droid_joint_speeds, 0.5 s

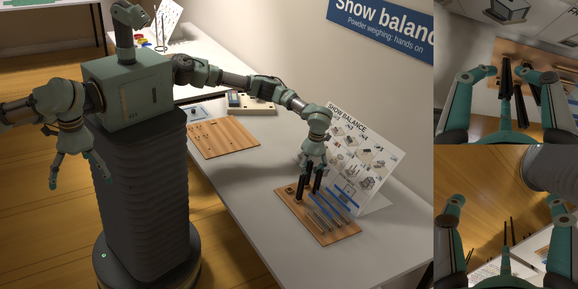R joints 126 67 -94 124 -112 134 100, 339 -328 368, 0 0 -100, 0 100 0, 142, tips 0 -82 147, 71 41 147, -71 41 147. L joints 63 56 -59 71 -143 113 4, 531 481 94, 0 0 -100, 86 51 -1, 36, tips 0 26 147, 22 -13 147, -22 -13 146. Torso joints 345. Base. Camera 1174 -571 1029, -62 54 -58, 64 76 2

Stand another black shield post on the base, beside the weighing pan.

[0.00, 0.00, 0.00, 0.00, 0.00, 0.00, 0.00, 0.00, 0.000, 0.000, 0.000, 0.000, 0.000, 0.000, 0.000, 0.000, 0.000, -0.06, -0.02, 0.01, -0.04, 0.01, -0.08, 0.02, 0.75, 0.000, 0.000, 0.000, 0.000, 0.000, 0.000, 0.000, 0.000, 0.000, 0.000, 0.000, 0.000, 0.000]
